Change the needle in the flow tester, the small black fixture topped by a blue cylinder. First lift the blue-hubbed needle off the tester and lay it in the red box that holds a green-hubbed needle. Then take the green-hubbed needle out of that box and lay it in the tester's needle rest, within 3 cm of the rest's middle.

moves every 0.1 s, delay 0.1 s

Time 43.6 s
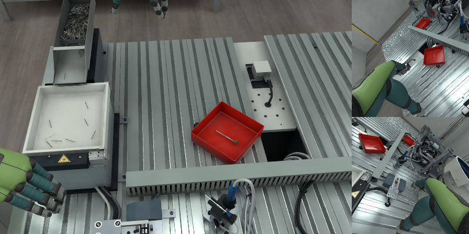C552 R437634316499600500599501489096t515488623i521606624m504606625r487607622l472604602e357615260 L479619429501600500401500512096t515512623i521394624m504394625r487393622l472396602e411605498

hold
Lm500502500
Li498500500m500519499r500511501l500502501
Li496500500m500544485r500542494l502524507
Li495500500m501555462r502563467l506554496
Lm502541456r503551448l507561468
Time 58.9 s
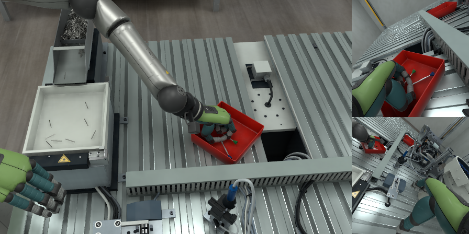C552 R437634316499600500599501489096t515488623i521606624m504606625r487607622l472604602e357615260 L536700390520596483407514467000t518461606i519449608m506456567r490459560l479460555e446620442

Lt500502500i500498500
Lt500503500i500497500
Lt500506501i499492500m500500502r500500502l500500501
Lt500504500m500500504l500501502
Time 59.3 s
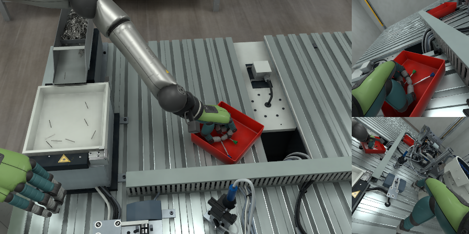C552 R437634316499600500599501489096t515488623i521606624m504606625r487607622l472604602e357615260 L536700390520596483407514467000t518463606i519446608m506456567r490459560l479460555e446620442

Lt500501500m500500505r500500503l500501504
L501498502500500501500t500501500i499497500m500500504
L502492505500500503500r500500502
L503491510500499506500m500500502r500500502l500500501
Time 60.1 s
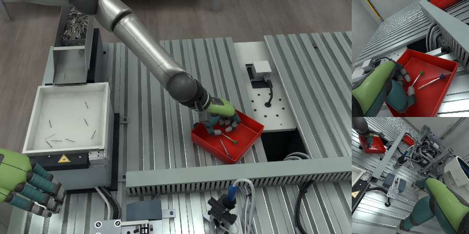C552 R437634316499600500599501489096t515488623i521606624m504606625r487607622l472604602e357615260 L537698396509598484406503466005t518467606i518438608m507457574r490459566l478461559e447618442

hold
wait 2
L500502500
L500503500
L500504500
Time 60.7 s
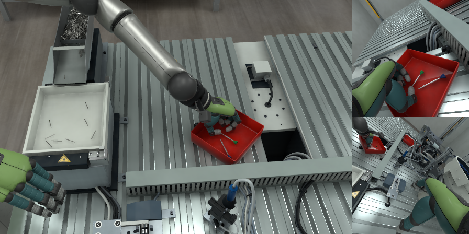C552 R437634316499600500599501489096t515488623i521606624m504606625r487607622l472604602e357615260 L537698396509598484406503466005t518467606i518438608m507457574r490459566l479461560e447618442

L500504500
L500504500
L500504500
L500503500
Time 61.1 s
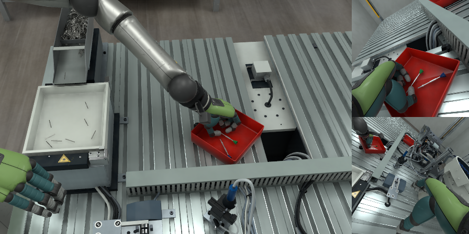C552 R437634316499600500599501489096t515488623i521606624m504606625r487607622l472604602e357615260 L538700396509598484406503466005t518467606i518438608m507457574r490459566l479461560e447619441

L500503500
L500503500
L500500500
hold
Lt500501501
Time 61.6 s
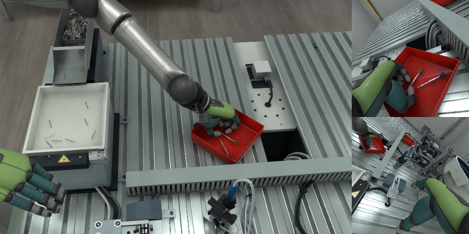C552 R437634316499600500599501489096t515488623i521606624m504606625r487607622l472604602e357615260 L538700396509598484406503466005t518467606i518438608m507457574r490459566l479461560e447619441

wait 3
Lt500497500i501503500
Lt500495500i501505500
hold
Li500505500
Li500505500
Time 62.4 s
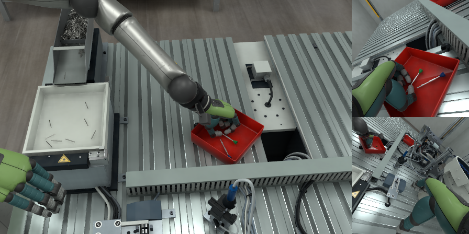C552 R437634316499600500599501489096t515488623i521606624m504606625r487607622l472604602e357615260 L538700396509598484406503466000t518463606i519443608m507456574r490459566l479461560e447619441

Li501505500
Lt500498500
Lt500497500
Lt500501500
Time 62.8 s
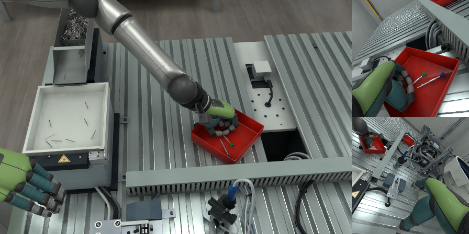C552 R437634316499600500599501489096t515488623i521606624m504606625r487607622l472604602e357615260 L538700396509598484406503466000t518462606i520448608m507456574r490459566l479461560e447619441

L500501500t500499499i500503498m500500498r500500498l500500498
Lm500500497r500500497
Lt500497499m500500497l500500497
Lm500500497r500500497
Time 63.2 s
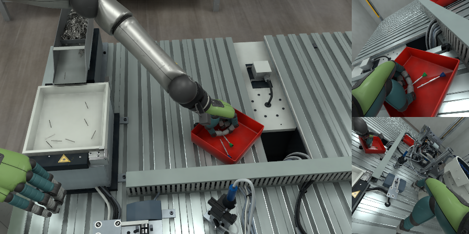C552 R437634316499600500599501489096t515488623i521606624m504606625r487607622l472604602e357615260 L538700396509598484406504466000t518462606i519449607m507456572r490459565l479461558e447619441

Lm500500497r499500497l500500498
Lt500498499m500500497l500499498
Lr500499498
hold
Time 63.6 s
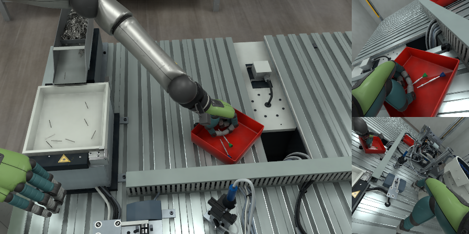C552 R437634316499600500599501489096t515488623i521606624m504606625r487607622l472604602e357615260 L538700396509598484406503466000t518462606i519449607m507456568r490459561l478460555e447619441

hold
L500498500
L500495500
L501488500
L500482499
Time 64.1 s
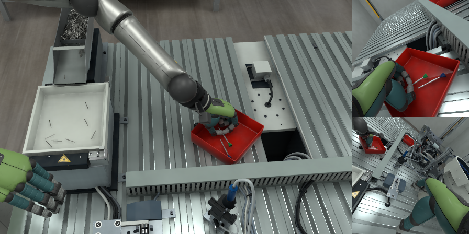C552 R437634316499600500599501489096t515488623i521606624m504606625r487607622l472604602e357615260 L538699396509598484406503466000t518461606i519449607m507456568r490459560l479460555e447619442

L500472498
L500464496500499500500
L497460486500496499500
L494462475500494498500i500502499e506484494
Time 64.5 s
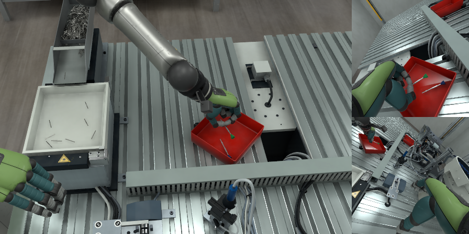C552 R437634316499600500599501489096t515488623i521606624m504606625r487607622l472604602e357615260 L537683393511598484407504463000t518461606i519449607m507456568r490459560l479460555e448612446

L492467465499492497500
L490474460499491496500
L486481457499490495500
L483487455499489495500
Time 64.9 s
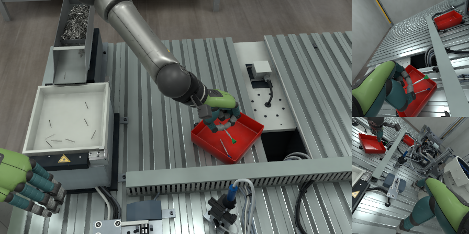C552 R437634316499600500599501489096t515488623i521606624m504606625r487607622l472604602e357615260 L534672378517597484412508453000t518461606i519449608m507456568r490459560l479460555e450609440

L480493455499488495500e503501462
L478497455499488495500e501502459
L477499455499488495500e498505456
L478501456498488495500e494507454
